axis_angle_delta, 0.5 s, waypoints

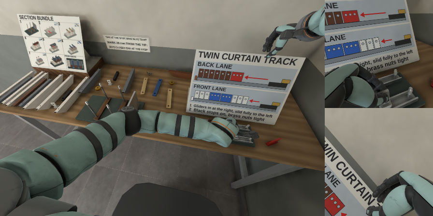R 620 -256 311, 20 2 -98, 98 8 20, 17, tips 12 24 105, 18 54 105, 4 54 105. L 431 -231 58, -3 -62 -78, -100 -3 7, 0, tips 12 -33 104, 18 -45 105, 4 -45 106. Base. Head 12 46. Camera 124 14 548, 61 14 -78, 20 -98 -2

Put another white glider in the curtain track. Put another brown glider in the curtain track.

right position: 0.0 0.0 0.0; gripper: 1.7; thumb: 0.0 0.0 0.0; index: 0.0 0.0 0.0; middle: 0.0 0.0 0.0
left position: 0.1 0.0 -0.6; rotation: 0.20 0.70 0.68 2.4; gripper: 0.0; thumb: 0.1 -1.0 -0.3; index: 0.0 0.6 -0.2; middle: 0.0 0.4 -0.2
base: 0.0 0.0 0.0
head: 0.2 -0.1
